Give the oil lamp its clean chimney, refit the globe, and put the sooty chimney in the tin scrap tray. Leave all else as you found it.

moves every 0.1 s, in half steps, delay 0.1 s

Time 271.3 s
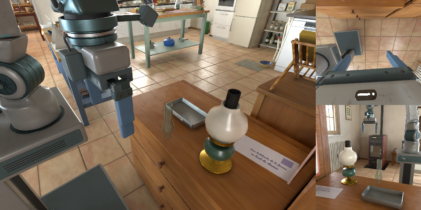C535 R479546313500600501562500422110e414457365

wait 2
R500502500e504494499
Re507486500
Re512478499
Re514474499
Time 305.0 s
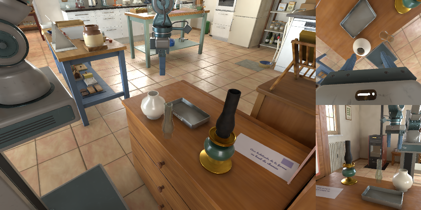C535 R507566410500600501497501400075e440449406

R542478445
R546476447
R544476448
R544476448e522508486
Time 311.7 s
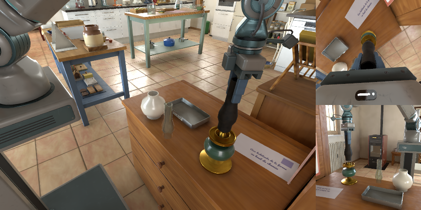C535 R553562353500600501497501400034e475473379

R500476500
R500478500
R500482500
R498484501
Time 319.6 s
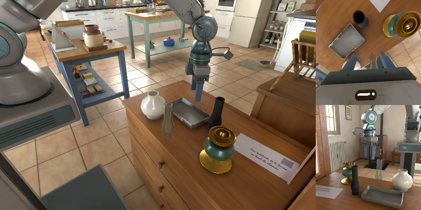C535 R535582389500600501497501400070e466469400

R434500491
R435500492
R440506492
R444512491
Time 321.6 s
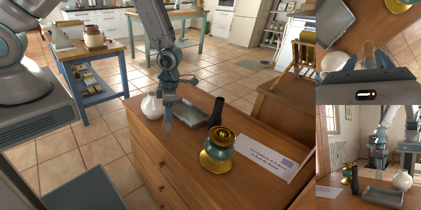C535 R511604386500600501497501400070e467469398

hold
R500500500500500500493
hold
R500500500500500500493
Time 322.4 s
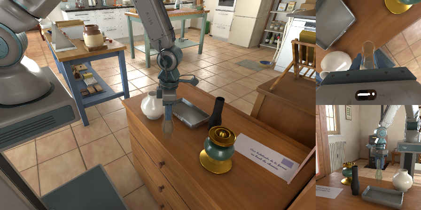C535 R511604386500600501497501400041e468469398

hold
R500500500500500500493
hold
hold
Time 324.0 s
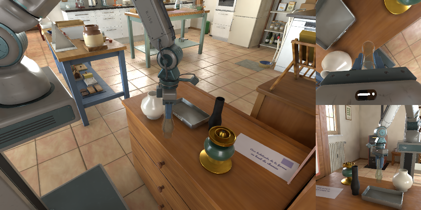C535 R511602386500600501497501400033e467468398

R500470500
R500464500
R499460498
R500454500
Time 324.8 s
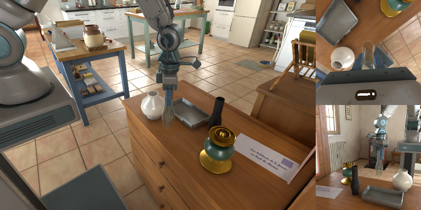C535 R511587386500600501497501400033e458459398

R500438500
R505434496
R511432492
R519434486e476482495
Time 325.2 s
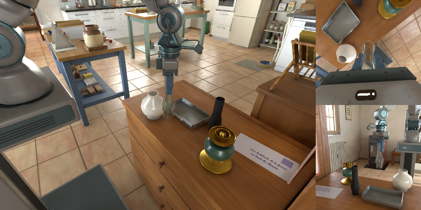C535 R511574386500600501497501400033e450452397

R525438480
R533448474
R543456464
R550468459
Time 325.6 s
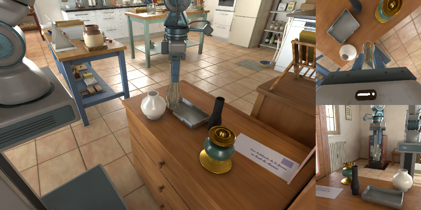C535 R516561382500600501497501400033e447449395

R553478457
R554488456
R555496453
R554500456
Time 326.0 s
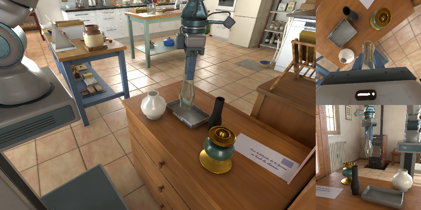C535 R527556373500600501497501400033e453453392

R554500459
R552498460
R551498461
R547498463
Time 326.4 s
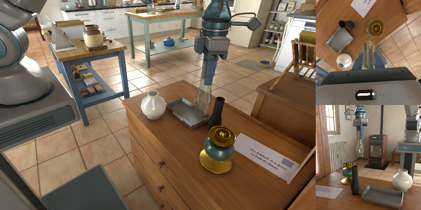C535 R538556364500600501497501400033e462459387

R546500464
R544500468
R539504472
R532512477
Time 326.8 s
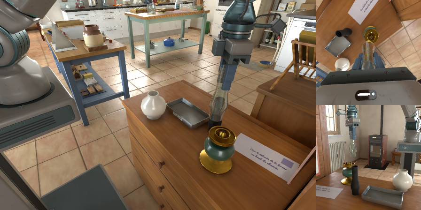C535 R548556357500600501497501400033e469466382

R526522481
R516530488
R506530495
R502526499
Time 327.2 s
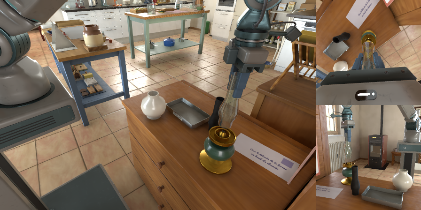C535 R553560353500600501497501400033e474472379

R499520498
R497516500
R498508501
hold
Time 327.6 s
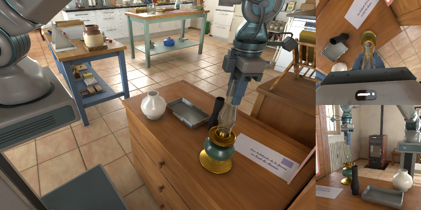C535 R553565352500600501497501400033e476474379

R500500500
R500500500
Re500502507
hold
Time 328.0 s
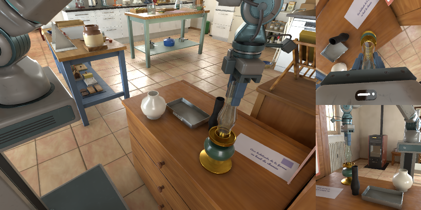C535 R553565352500600501497501400033e476474379

hold
R499500498
hold
R499502498
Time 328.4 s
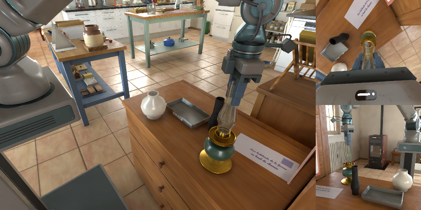C535 R553565352500600501497501400033e476475380

R499506498
R499508498
R498508501
R498508501
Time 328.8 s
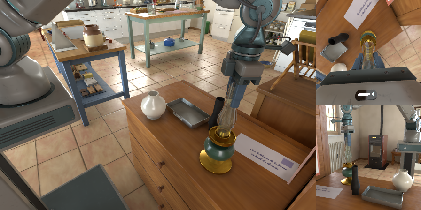C535 R553567352500600501497501400033e476475380

R500510500
R500510500
R500510500
R500510500
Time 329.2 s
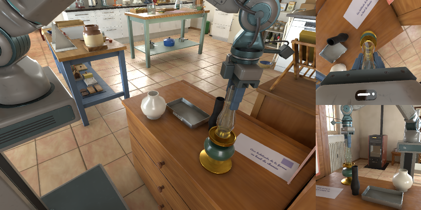C535 R553569352500600501497501400033e477476380

R500510500
R500510500
R498508501
R498508501
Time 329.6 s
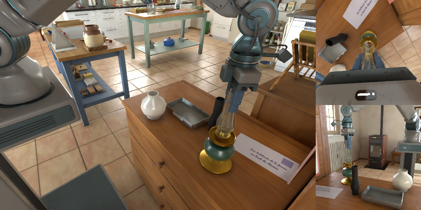C535 R553571352500600501497501400033e477477380

R498506501
R500506500
hold
hold
R498508501500500500540
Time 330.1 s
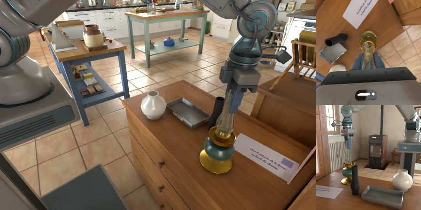C535 R553572352500600501497501400033e478477380

R498508501500500500540
R500506500500500500540
hold
hold
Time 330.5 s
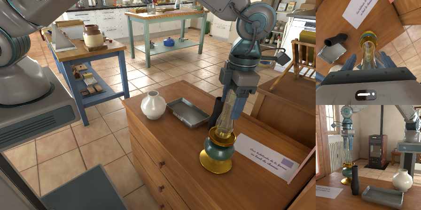C535 R553573352500600501497501400075e478478380

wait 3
R498498501
R498496501
R500490500
R502484499
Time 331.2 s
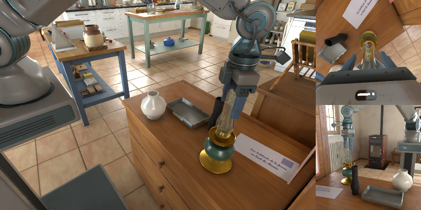C535 R553572353500600501497501400075e477477380

R502478499
R499474498
R499470498
R500466500
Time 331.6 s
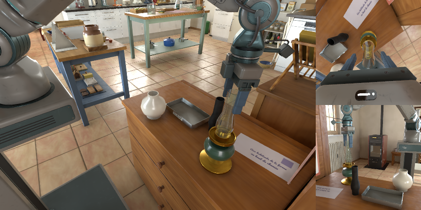C535 R553567352500600501497501400075e476475380

R500462500
R500458500
R499456498
R497454502
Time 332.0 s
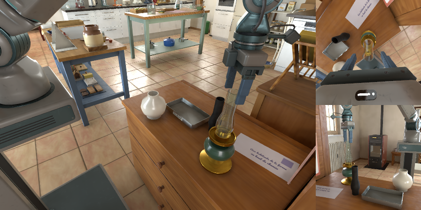C535 R553559352500600501497501400075e474472379

R489454513
R480460524
R470474537
R464488546
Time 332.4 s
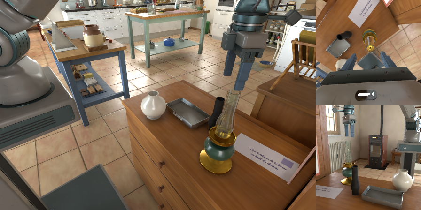C535 R550551355500600501497501400075e471467381

R460496551
R459498552e464470536
R459502552e464474536
R457508553
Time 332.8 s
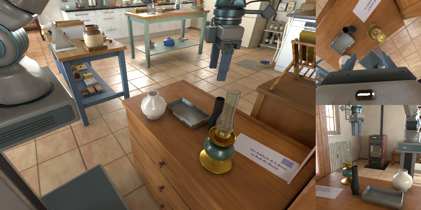C535 R542550366500600501497501400075e463460387

R457512553
R455514554
R454516556
R455518557
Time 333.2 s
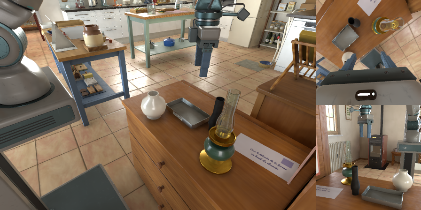C535 R533552377500600500497501400075e456456393

R455520557
R455522557
R454522556
R454524556
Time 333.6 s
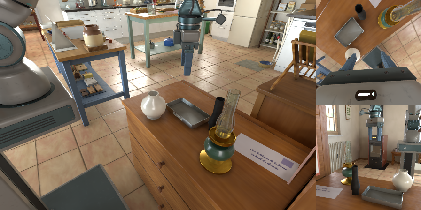C535 R523557389500600501497501400075e450452398

R454524556
R454526556
R455524554
R457524556
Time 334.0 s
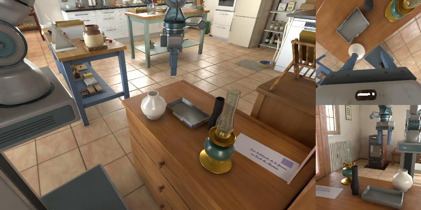C535 R514562400500600500497500400075e444450402

R458522555
R457524553e477500529
R457528550
R459532549
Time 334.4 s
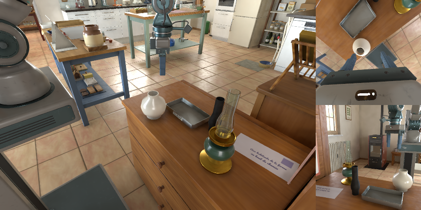C535 R505567412500600501497501400075e440450407

R464536546
R469540539
R475548530
R484554522
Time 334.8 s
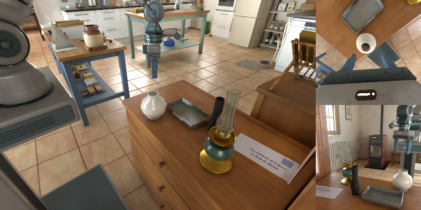C535 R498575421500600500497500400075e438451413

R491556514
R495554511
R496552505
R497550502
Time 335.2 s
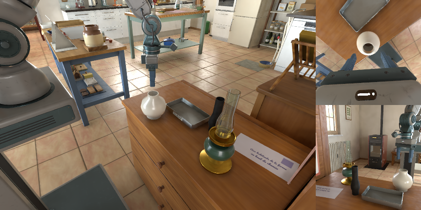C535 R496586424500600500497500400075e442457417

R499546498
R502544499
R500540500
R500536500
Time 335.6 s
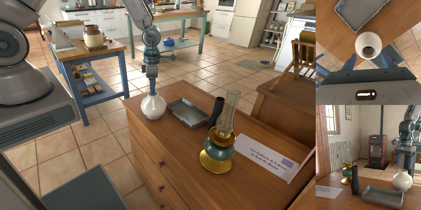C535 R496596424500600500497500400075e448463419

R500530500
R500526500
R502520499
R500516500
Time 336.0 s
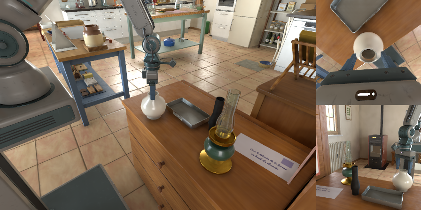C535 R496602424500600500497500400075e452467420

R500510500
R500506500
R500504500
hold
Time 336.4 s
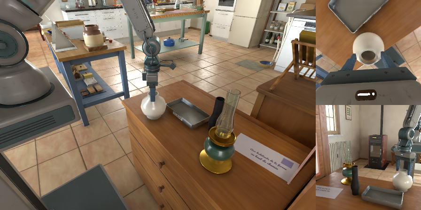C535 R496604424500600501497501400075e453468420

hold
hold
R499498498500500500460
R500498500500500500460
R500500500500500500460
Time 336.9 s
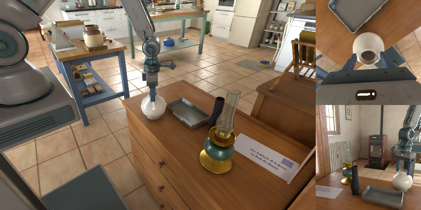C535 R495604424500600501497501400057e453468420

R500500500500500500490
R500500500500500500490
R500500500500500500490
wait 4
R500498500
R500496500
R500494500
R499492498
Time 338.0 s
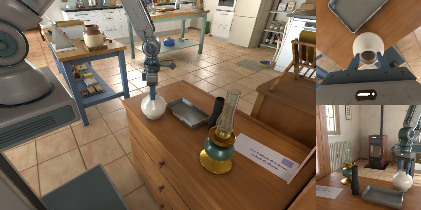C535 R495604424500600501497501400051e453468420

R499490498
R500490500
R500492500
R500494500
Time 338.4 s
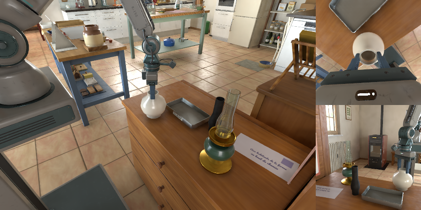C535 R495603423500600501497501400051e453467420

hold
hold
R500498500
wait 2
R500496500
R500494500
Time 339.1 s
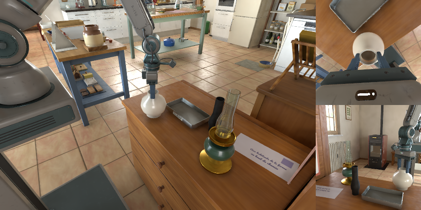C535 R495602423500600501497501400051e452467419

R500490500
R500486500
R500482500
R500478500
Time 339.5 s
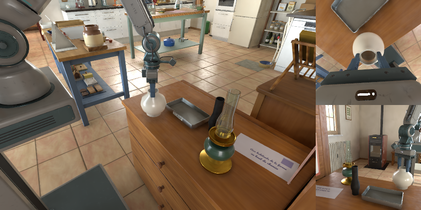C535 R495600424500600501497501400051e451466419

R500474500
R499470498
R500466500
R503462500
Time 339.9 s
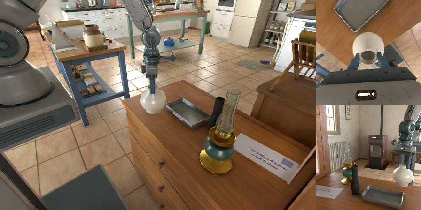C535 R495595423500600501497501400051e448463418

R503458500
R500454500
R498452501e469476498
R498450501
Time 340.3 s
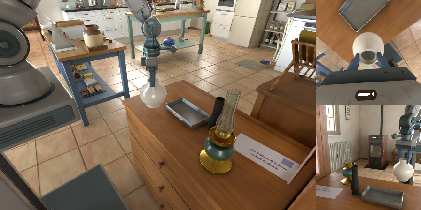C535 R496586424500600501497501400051e444458417

R498448501
R499444498
R500442500
R502442499
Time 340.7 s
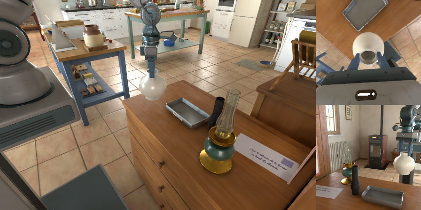C535 R495575424500600501497501400051e437452415

R501440502
R502436499
R500434497
R504434495
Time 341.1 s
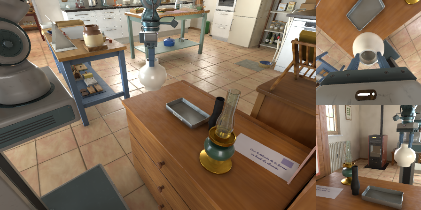C535 R496562424500600501497501400051e431447411

R507432493
R509430489
R511430485
R515432479
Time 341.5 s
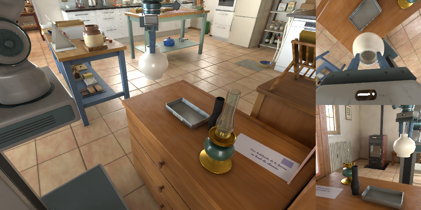C535 R497548422500600501497501400051e426442405

R521436475
R528440470
R532446462
R536452454
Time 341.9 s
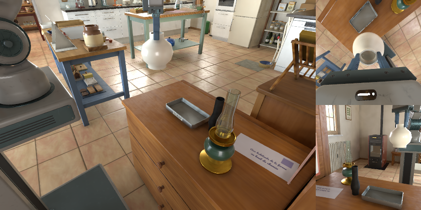C535 R502535416500600501497501400051e424439400

R539462452
R541470448
R543478447
R545482443e528512502
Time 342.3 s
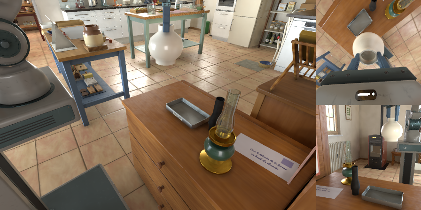C535 R510528406500600501497501400051e427439397

R547488442
R545492443
R545494443
R545496443
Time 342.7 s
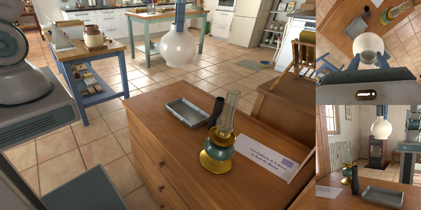C535 R519526394500600501497501400051e434442396

R546498447
R544500448
R543500450
R541500451
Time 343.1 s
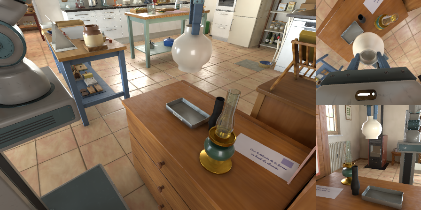C535 R529525383500600501497501400051e443446394

R539500452
R539498452
R537498456
R536498457
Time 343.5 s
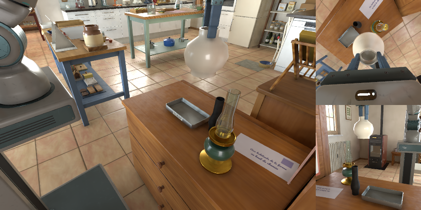C535 R537525373500600501497501400051e451451391

R534498461
R531500461
R529500462
R527498463
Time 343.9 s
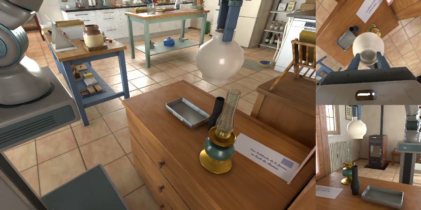C535 R544526365500600501497501400051e458456387

R527498466
R522498469
R520500473
R515500477
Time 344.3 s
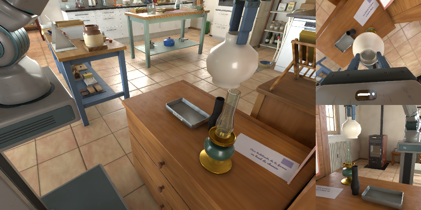C535 R549525358500600501497501400051e464460383

R513500481
R512500482
R509500486
R509498489
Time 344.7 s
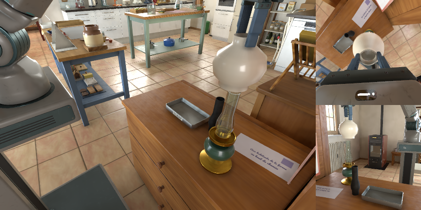C535 R552526354500600501497501400051e467463379

R507496493
hold
R502498499
hold
hold
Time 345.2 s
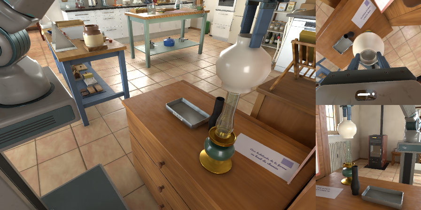C535 R553526352500600501497501400051e469465378

hold
R500500500
R500502500
R500506500
R500508500
R500512500
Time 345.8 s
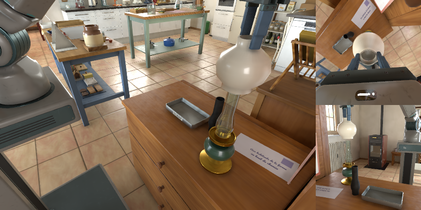C535 R553527352500600501497501400051e469465378

R500516500
R498520501
R498522501e501504512
R498524501
